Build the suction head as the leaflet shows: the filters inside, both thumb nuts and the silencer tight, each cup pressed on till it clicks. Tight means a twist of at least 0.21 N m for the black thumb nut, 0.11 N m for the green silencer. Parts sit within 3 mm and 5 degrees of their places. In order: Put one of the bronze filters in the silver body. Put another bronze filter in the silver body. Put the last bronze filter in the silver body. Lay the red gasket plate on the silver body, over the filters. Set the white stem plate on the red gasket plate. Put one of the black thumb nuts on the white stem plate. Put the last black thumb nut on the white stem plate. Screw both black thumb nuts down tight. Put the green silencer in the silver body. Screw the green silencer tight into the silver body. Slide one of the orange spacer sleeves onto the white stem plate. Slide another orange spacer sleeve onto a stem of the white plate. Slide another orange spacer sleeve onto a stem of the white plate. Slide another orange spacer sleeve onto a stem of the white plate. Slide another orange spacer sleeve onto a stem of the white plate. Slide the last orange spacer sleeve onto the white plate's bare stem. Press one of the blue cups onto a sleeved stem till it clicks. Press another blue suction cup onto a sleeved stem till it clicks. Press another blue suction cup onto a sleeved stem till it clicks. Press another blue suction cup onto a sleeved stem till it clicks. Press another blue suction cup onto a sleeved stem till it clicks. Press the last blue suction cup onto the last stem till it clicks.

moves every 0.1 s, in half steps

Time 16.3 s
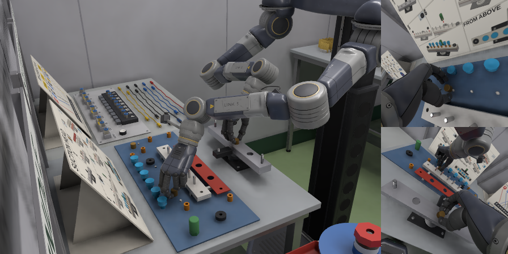C526 R535637503500600500410500457012t514533624i524561626m506559625r490543556l478542551e523607581 L484650453500600500557500582032t515476624i524430625m507429625r490460566l479461560e570583443

hold
hold
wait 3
R500500502 Lt500494500i500505500m500505500
R500502502
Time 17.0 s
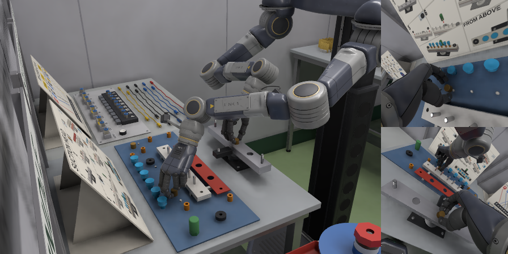C526 R535637503500600500410500457012t514533624i524561626m506559625r490543556l478542551e523607581 L484650453500600500557500582030t515475625i524431625m507430625r490460566l479461560e570583443

Lt500494500i500505500
R500502502 Lt500495500i500505500m500505500
R500502502 L500498502t500496500i500505500
Ri498489496 Lt500495500i500505500m500505500
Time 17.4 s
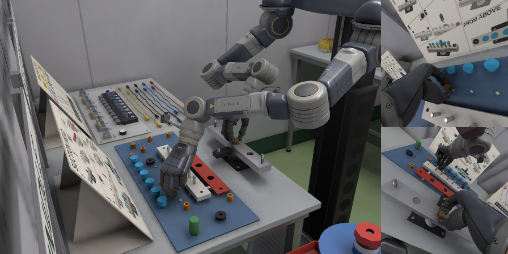C526 R535638503500600500410500457012t514533624i524561626m506559625r490543556l478542551e523607581 L484650453500600500557500582016t515469625i524437625m507437625r490460566l479461560e570583443

Lt500500499i500503500m500505500
L502498502i500500499m500505500
Lt500494498i499503499m499501499
Lt501487497i499504498m499501498r500499498l500500498
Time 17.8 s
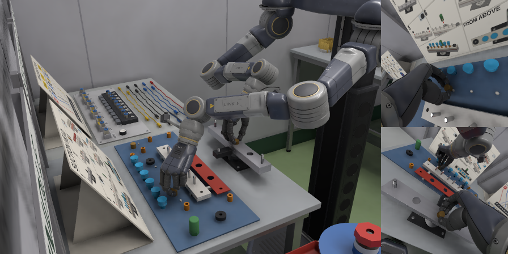C526 R535638503500600500410500457012t514533624i524560626m506559625r490543556l478542551e523607581 L484650453500600500557500582015t515469624i524439625m507440626r490460566l479461560e570583443

Lt501489498r500500497l501500497
Lt501490498i499506499m500503499r500500497
Lm500504499r500500497l501499497
Li499508498r500500497
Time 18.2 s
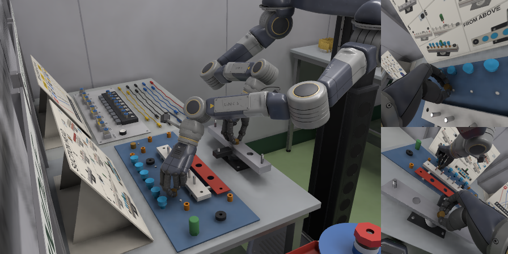C526 R535638503500600500410500457012t514533624i524560626m506559625r490543556l478542551e523607581 L484650453500600500557500582013t515466624i524438626m506439625r490460563l479461556e570583443

Lt501490497m500505498r500500497l500500498
Rt500507498i499495498m500498499 Lt501489497r500500497l500500498
R500498502t500501500i500499500m500499500 Ll500500498
R500496502t500499500i500502500m500502500 Lr500499497l500499498
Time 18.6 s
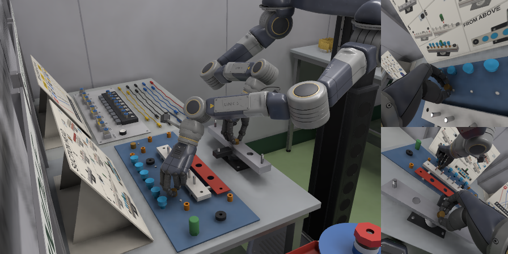C526 R535638503500600500410500457013t514532624i524561626m506559625r490543556l478542551e523607581 L484650453500600500557500582012t515467624i524439625m506440625r490460559l479460554e570583443

R502494502t500498500i500503500m500503500 Lt501488496l500499498
R499488504t500497500i500504500m500504500 L502490502
R493476507t500492500i500508500m500508500r500499502l500499501 L504474501500502500500t502487496r500499499l500499499
R475472520t501493500m500508500r500498506l501497503e488484524 L513454506500506500500i499508497l500499499
